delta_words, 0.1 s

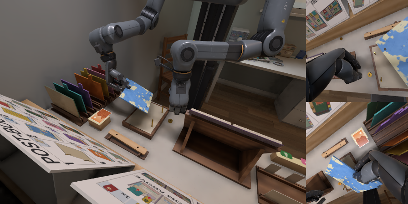R -92 350 513, 84 48 -25, -52 85 -8, 0, tips 17 40 123, 24 53 125, 6 54 124, -14 43 56. L 113 373 436, 9 90 43, 0 -43 90, 10, tips 17 -33 124, 25 -60 124, 6 -61 125, -14 -61 121. Base. Camera 513, 5 64 77, 100 -8 0

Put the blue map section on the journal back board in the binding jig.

R right 13 down 10 away 6 tipaway 2 cw 7 tipright 8 open 1t507534482i498480490m500484490r500500500 L right 0 open 1t500500500i500500500m500501499r500500500
